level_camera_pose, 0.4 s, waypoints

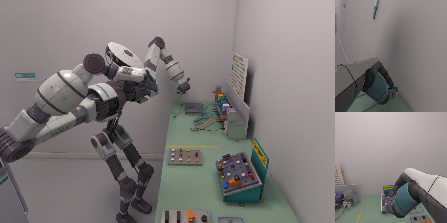R -89 262 863, 45 78 44, 86 -25 -43, 9, tips 21 37 153, 23 79 155, 9 54 92. L 133 637 1951, 42 62 66, 86 -3 -52, 0, tips 22 -43 153, 24 -72 155, 9 -56 79. Base. Camera 786, -1 40 92, 100 4 0
R478565466545578544586475457009t500500500i500500500m500500500 L533659738542562566586497448000t500500500i500500500m500500500 B500500500

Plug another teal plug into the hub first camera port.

R478566466545578544586475457009i500501500 L548653726561561551565499424001t502487497i502513496
